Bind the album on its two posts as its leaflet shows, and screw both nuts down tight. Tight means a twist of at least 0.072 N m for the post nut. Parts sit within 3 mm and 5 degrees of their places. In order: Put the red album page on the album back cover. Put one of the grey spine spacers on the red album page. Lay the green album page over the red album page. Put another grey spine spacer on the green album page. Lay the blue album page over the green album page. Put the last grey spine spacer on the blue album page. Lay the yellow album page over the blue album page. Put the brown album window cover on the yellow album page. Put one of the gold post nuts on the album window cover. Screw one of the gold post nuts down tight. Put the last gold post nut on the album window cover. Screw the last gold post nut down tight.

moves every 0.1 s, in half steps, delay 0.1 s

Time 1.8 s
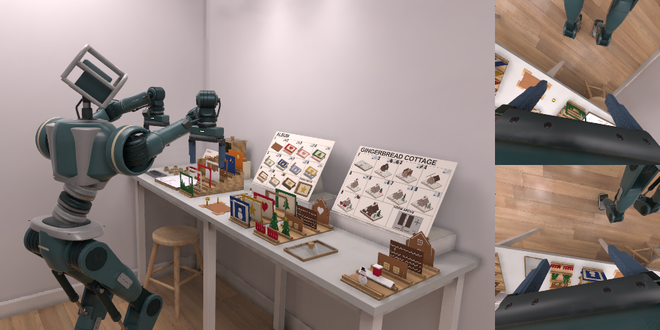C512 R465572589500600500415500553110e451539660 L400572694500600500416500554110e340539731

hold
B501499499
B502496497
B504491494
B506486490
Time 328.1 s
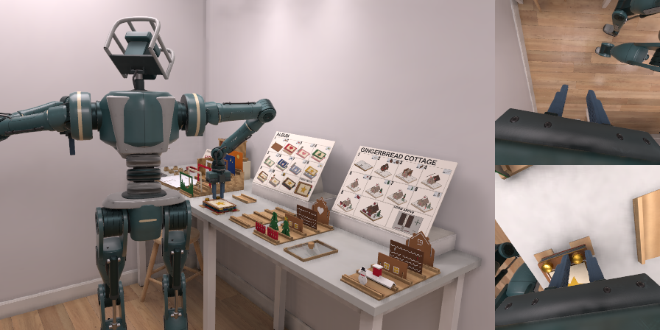C512 R467639720499600500588500548029e519532701 L310583687501600499540499409036e263550633

R500488502500500500505
R498482502
R498476502500500500505
R500468502
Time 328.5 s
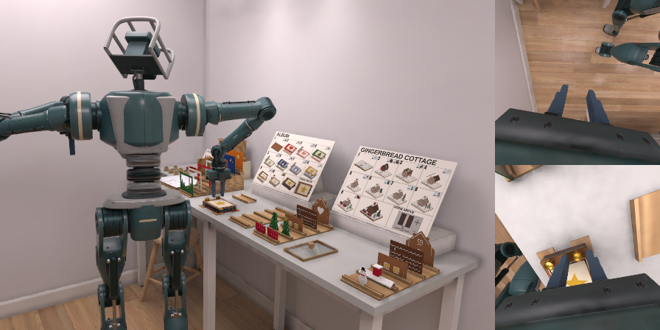C512 R467635720499600500588500548038e519530700 L310583687501600499540499409036e263550633

R498462502500500500504
R491458506
R483456515
R473456521
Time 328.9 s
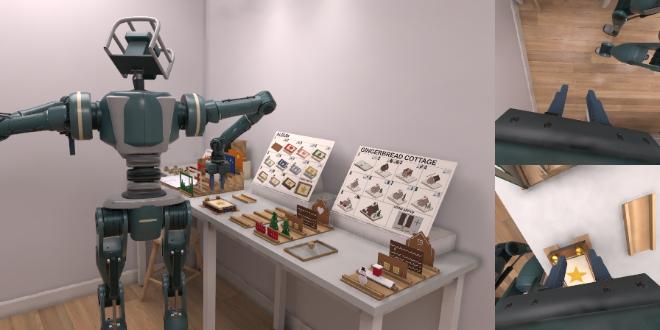C512 R465626722499600501588500548042e518522699 L310583687501600499540499409036e263550633

R468456526500500500504
R467456528
R469452528
R469450528
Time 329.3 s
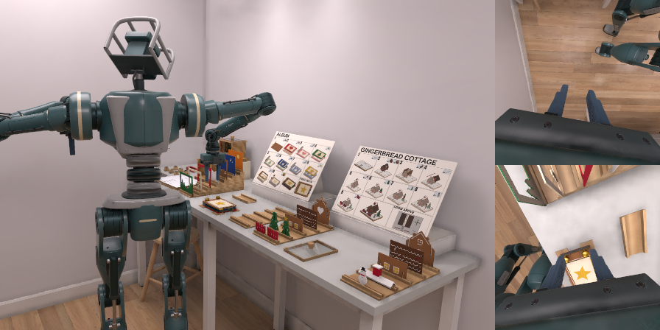C512 R459617727499600501588500548046e519524699 L310583687501600499540499409036e263550633

R468452526500500500504
R463458521
R454464515
R445472507
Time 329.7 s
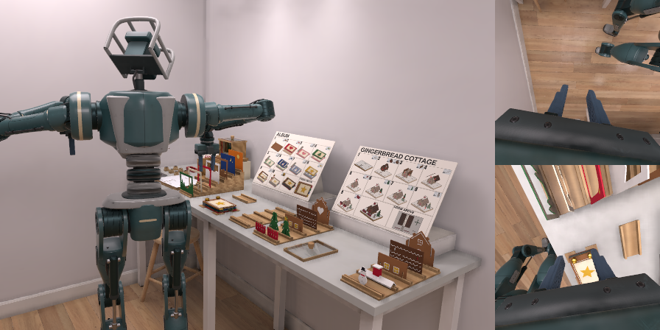C512 R449606732499600501588500548050e518536703 L311583687501600499540499409036e263550633

R438480501
R436484501
R436484501
R436484501e439570554
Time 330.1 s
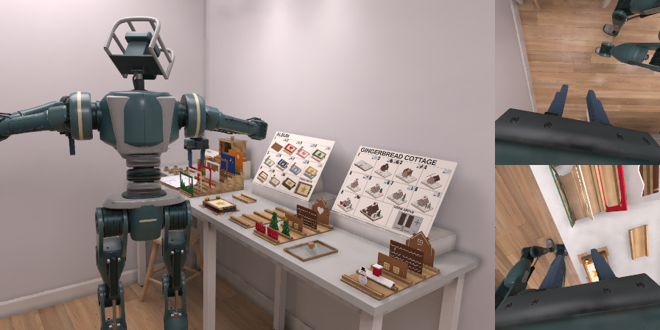C512 R436601733499600500588500548050e508559713 L311583687501600499540499409036e263550633

R438486501e439538556
R445488498e446518550
R454490496e457508540
R466494497e467502530
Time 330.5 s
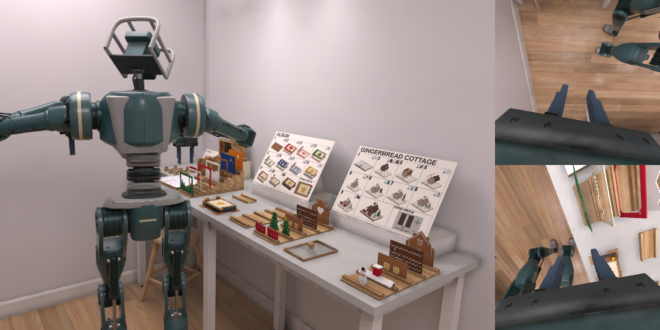C512 R424599732500600501588500548050e496565724 L310583687501600499540499409036e263550633

R476496499e477498522
R488498499e490500510
hold
hold
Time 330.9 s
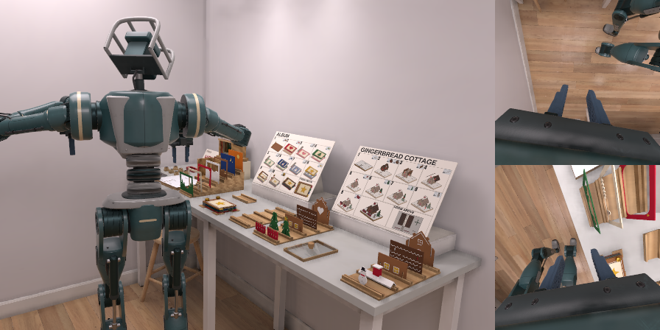C512 R421598732500600501588500548050e493565727 L310583687501600499540499409036e263550633

hold
hold
hold
hold
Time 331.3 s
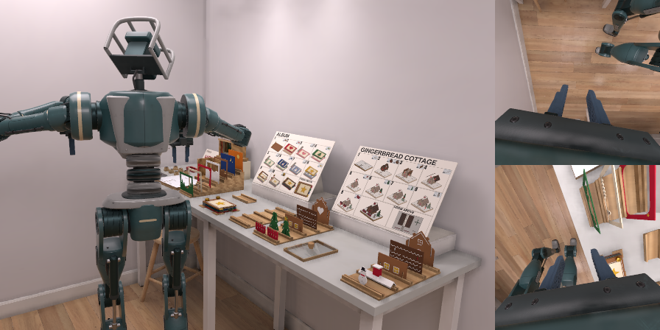C512 R421598732499600501588500548050e493565727 L310583687501600499540499409036e263550633

hold
hold
hold
hold
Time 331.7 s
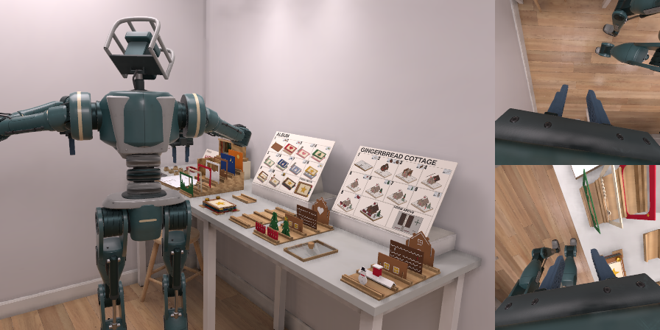C512 R421598732499600501588500548050e493565727 L310583687501600499540499409036e263550633

done
